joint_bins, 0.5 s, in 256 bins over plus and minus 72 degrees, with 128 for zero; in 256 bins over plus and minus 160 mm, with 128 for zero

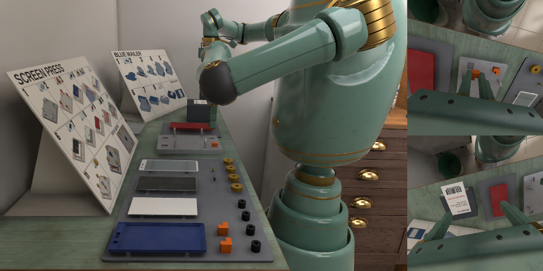R joints 79 75 -66 138 131 -120 102, 340 -300 182, 0 0 -100, 0 100 0, 110. L joints 72 4 -84 105 109 -125 142, 341 -53 72, 0 1 -100, -1 100 1, 17. Torso joints 302. Base. Camera 429 876 334, -6 -95 -31, -100 5 5

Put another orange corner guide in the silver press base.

128 128 128 128 128 128 128 255 121 125 126 121 118 132 126 29 128 128 128 128
